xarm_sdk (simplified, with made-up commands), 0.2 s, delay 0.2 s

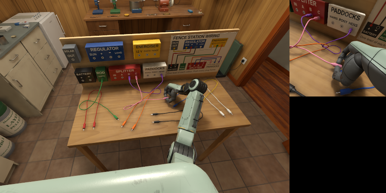R 253 634 18, -37 -3 -93, -8 100 1, 0, tips 23 41 129, 25 66 131, 8 54 76, -13 52 67. Base. Head 83 48. Camera 40 79 682, 8 66 -74, 99 -12 0
arm.set_servo_cartesian([253.0, 634.2, 18.3, 179.6, -21.6, -175.0])
arm.set_gripper_position(1)
arm.move_thumb(22.9, 40.9, 128.6)
arm.move_index(25.2, 66.2, 130.6)
arm.move_middle(8.2, 54.3, 75.6)
arm.move_ring(-13.3, 52.0, 67.1)
base.move(0.0, 0.0, 0.0)
head.move(83.2, 48.0)

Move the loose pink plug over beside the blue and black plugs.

arm.set_servo_cartesian([225.7, 598.5, 12.7, 179.9, -21.9, -176.3])
arm.set_gripper_position(0)
arm.move_thumb(24.0, 48.6, 125.3)
arm.move_index(26.3, 59.2, 127.3)
arm.move_middle(8.2, 53.5, 76.1)
arm.move_ring(-13.3, 52.0, 67.0)
